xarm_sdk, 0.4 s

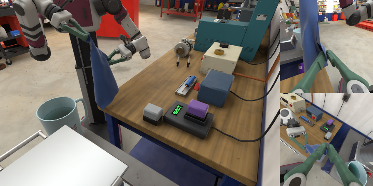R 435 74 1247, 31 75 -58, 93 -37 2, 2. L 362 150 1093, 39 -88 -27, -86 -45 25, 2. Camera 1132 157 1453, -79 16 -59, 20 98 0
right.set_servo_cartesian([434.8, 73.6, 1247.2, 177.9, -54.3, 70.2])
right.set_gripper_position(15)
left.set_servo_cartesian([362.3, 150.4, 1092.9, 137.2, -68.6, -21.5])
left.set_gripper_position(15)

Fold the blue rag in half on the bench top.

right.set_servo_cartesian([434.8, 72.9, 1247.3, 177.8, -54.3, 70.1])
right.set_gripper_position(0)
left.set_servo_cartesian([351.1, 187.1, 1123.0, 158.6, -53.8, -38.6])
left.set_gripper_position(4)
